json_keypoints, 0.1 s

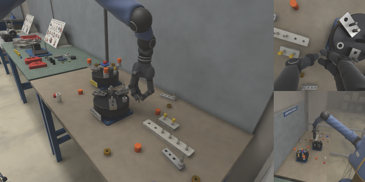R 550 -744 123, -1 3 -100, 20 98 3, 0, tips 0 -13 176, 15 11 179, -15 6 176. Base. Camera -124 -973 540, 82 30 -48, 37 -93 5
{"arm": {"points": [551.1, -747.7, 242.4, 547.9, -753.6, 122.2, 552.0, -734.1, 122.8], "thumb": [0.0, -13.1, 176.2], "index": [15.2, 10.6, 178.7], "middle": [-15.2, 6.2, 176.2]}, "base": [0.0, 0.0, 0.000]}

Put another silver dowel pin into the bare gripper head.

{"arm": {"points": [575.0, -707.0, 259.6, 570.9, -710.0, 139.2, 578.6, -691.3, 140.2], "thumb": [0.0, -10.1, 175.0], "index": [15.2, 4.6, 176.5], "middle": [-15.2, 6.1, 176.2]}, "base": [-0.1, 0.0, 0.000]}
